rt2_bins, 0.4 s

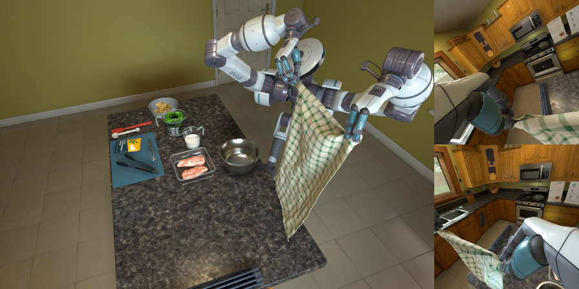R 594 66 620, 30 49 -82, 85 -52 0, 0, tips 22 47 153, 31 64 155, 6 60 153. L 852 316 606, 24 -8 -97, -92 31 -25, 0, tips 21 -47 154, 31 -63 155, 5 -60 154. Camera 1636 253 1156, -67 -36 -65, -45 89 -3

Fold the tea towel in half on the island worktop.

0 106 150 147 131 126 127 255 128 128 128 128 128 128 128 128 128 101 155 153 127 127 137 255 128 128 128 128 128 128 128 128 128
